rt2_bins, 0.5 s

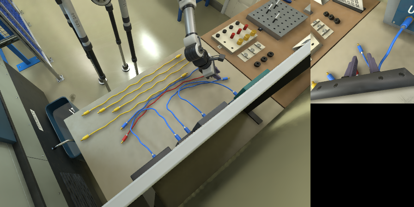R 839 295 52, 43 56 -71, 80 -60 0, 29. Base. Camera 1066 -259 769, -35 24 -90, 58 82 -1

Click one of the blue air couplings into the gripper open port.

0 138 147 120 128 128 128 187 128 128 128
